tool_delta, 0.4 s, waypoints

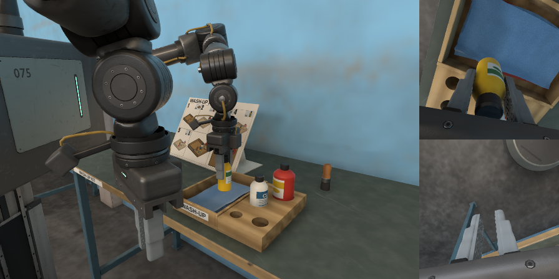R -83 224 291, 0 100 0, -58 0 82, 18. L 36 278 661, 0 100 0, 50 0 87, 36. Base. Camera 401, 0 27 96, 100 2 0

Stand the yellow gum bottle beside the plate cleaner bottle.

R499502500500500500500 L501502500500500500494 B500500455
